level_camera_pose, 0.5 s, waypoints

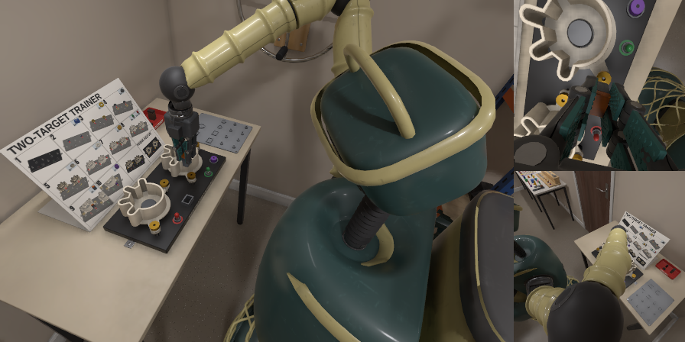R -167 572 632, 0 100 1, 95 0 -31, 17. Base. Camera 737, 7 70 71, 100 -9 0
R458643408500600501595500469017 B500500500

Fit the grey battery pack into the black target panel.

R460653389500600500595500469000
